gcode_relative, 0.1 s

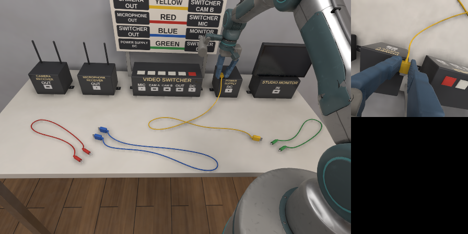R 653 307 122, -2 5 -100, -34 94 5, 19. Base. Camera -233 268 637, 71 19 -68, 30 -95 5

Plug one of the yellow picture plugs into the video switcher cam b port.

G91 G1 X-4.9 Y0.6 Z5.8 A0.0 B0.0 C0.0 S0.0
